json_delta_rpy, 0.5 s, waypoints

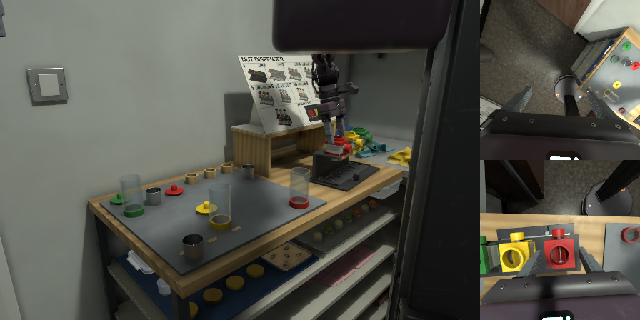R 88 -609 159, -23 9 -97, 37 93 0, 73. L 519 201 458, 0 0 -100, 0 -100 0, 110. Base. Camera 27 487 411, 33 -90 -30, -94 -34 -1

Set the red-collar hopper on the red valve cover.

{"right": {"position": {"x": 25.1, "y": 76.4, "z": 30.8}, "rotation": {"roll": -1.7, "pitch": -4.4, "yaw": 26.8}, "grip": 0.69}, "left": {"position": {"x": 0.2, "y": 0.9, "z": -0.2}, "rotation": {"roll": -0.1, "pitch": 0.0, "yaw": 0.0}}, "base": {"forward": 0.1, "left": 0.1, "turn_left": 0.0}}
